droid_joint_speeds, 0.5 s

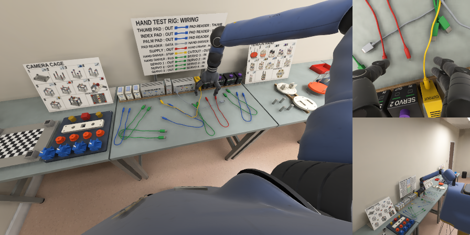R joints 113 50 -124 106 -70 9 74, 739 -372 47, 0 0 -100, 35 94 0, 108, tips 0 -66 177, 15 65 178, -15 65 178. Torso joints 609. Base. Head -12 52. Camera 130 -22 617, 60 -12 -79, -21 -98 0

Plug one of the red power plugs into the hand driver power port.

[0.06, 0.09, -0.06, 0.02, -0.02, 0.00, -0.37, 0.47, 0.000, 0.020, 0.000, 0.000, -0.026, 0.000, 0.000, -0.024, 0.000, 0.006, 0.000, 0.000, 0.000, 0.00, 0.00]
